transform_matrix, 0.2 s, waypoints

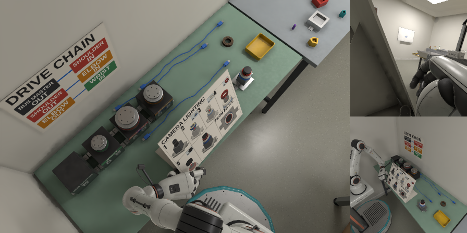R 382 -138 49, -4 -62 -78, -76 -49 42, 29, tips 24 31 155, 23 101 156, 9 62 106, -14 57 94, -30 56 84. Base. Camera 325 50 1245, 20 -27 -94, -82 -57 -1
matrix: 0.646 -0.763 -0.036 0.382 -0.613 -0.490 -0.620 -0.138 0.455 0.422 -0.784 0.049; gripper: 0.029; thumb: 0.024 0.031 0.155; index: 0.023 0.101 0.156; middle: 0.009 0.062 0.106; ring: -0.014 0.057 0.094; little: -0.030 0.056 0.084
base: 0.000 0.000 0.000

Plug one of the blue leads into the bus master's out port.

matrix: 0.657 -0.754 -0.026 0.364 -0.601 -0.503 -0.621 -0.136 0.455 0.423 -0.783 0.049; gripper: 0.028; thumb: 0.023 0.032 0.154; middle: 0.009 0.062 0.105; ring: -0.014 0.057 0.093
